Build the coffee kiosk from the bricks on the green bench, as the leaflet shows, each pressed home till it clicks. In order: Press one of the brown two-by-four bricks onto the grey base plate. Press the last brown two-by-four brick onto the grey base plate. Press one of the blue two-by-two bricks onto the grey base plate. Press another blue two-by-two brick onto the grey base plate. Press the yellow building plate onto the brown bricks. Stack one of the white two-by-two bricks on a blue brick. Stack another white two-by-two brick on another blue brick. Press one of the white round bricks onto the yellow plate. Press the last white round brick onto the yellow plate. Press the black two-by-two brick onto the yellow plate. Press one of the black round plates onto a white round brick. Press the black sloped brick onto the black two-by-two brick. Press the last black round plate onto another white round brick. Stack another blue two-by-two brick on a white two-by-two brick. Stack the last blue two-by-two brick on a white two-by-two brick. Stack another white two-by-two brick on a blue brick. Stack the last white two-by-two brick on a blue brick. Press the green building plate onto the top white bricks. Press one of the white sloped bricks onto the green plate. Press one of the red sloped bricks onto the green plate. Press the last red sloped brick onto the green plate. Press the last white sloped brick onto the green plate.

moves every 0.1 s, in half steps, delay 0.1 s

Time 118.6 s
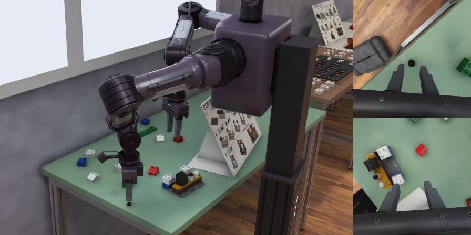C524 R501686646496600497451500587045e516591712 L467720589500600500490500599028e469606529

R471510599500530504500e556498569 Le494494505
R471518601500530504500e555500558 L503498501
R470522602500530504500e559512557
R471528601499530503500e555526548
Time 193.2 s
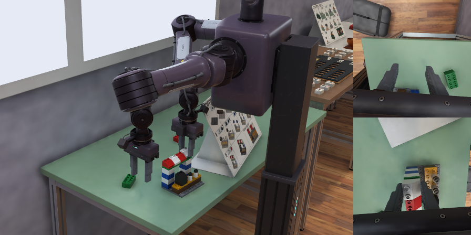C524 R514703636500600500576500436031e511603703 L477697583500600500423500564050e479597517

hold
R504504500
R504510500
R504518500
hold
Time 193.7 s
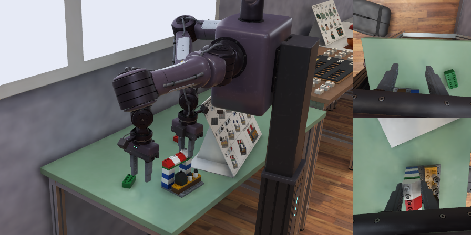C524 R514703636500600500576500436031e511603703 L477697583500600500423500564050e479597517

R503516501
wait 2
R503504501
R503500501500500500510
hold
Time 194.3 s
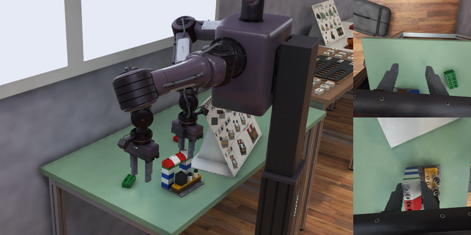C524 R514704636500600500576500436031e511604702 L477697583500600500423500564050e479597517

hold
hold
hold
R503498501
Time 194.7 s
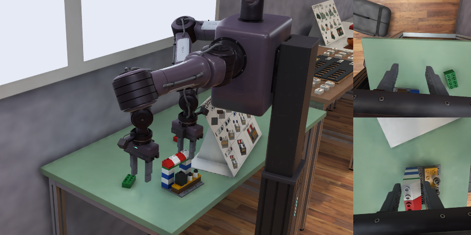C524 R514705636500600500576500436041e511604702 L477697583500600500423500564050e479597517

R503496501
R503482501
R501468502
R493456510
R481450520
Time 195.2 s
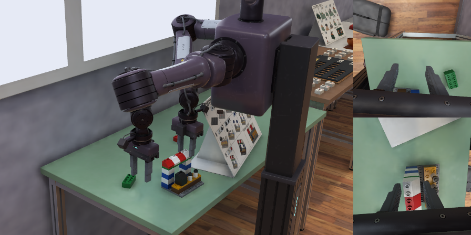C524 R514701636500600500577500436041e511602703 L477697583500600500423500564050e479597517

R463448535
R447448548e522432534
R439452554e526428532 Le500498500
R440456552
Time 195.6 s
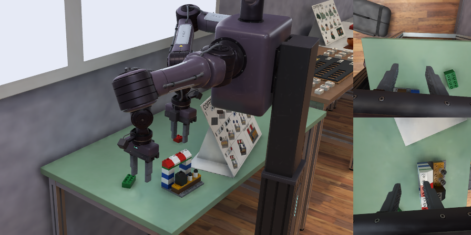C524 R506690644500600500576500436041e515591710 L477697583500600500423500564050e479598517

R457464540
R474474525
R488486512
hold
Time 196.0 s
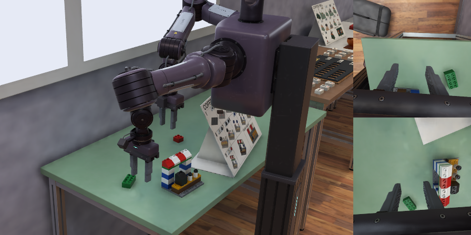C524 R496682652500600500576500436041e520583715 L477697583500600500423500564050e479597517

hold
hold
hold
hold
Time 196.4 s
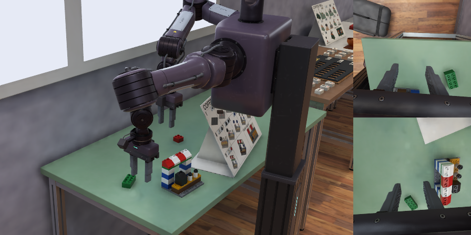C524 R495681653500600500576500436041e520583716 L477697583500600500423500564050e479597517

hold
hold
hold
hold
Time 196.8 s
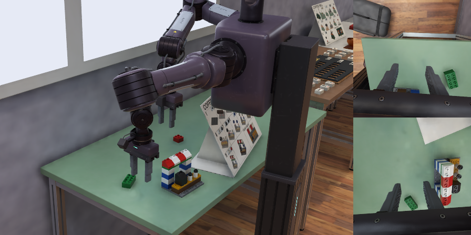C524 R496681653500600500576500436041e520583716 L477697583500600500423500564050e479597517

hold
hold
hold
hold
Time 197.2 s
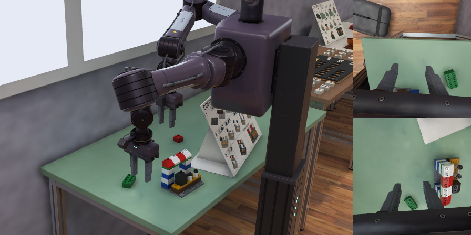C524 R496681653500600500576500436041e520583716 L477697583500600500423500564050e479597517

done
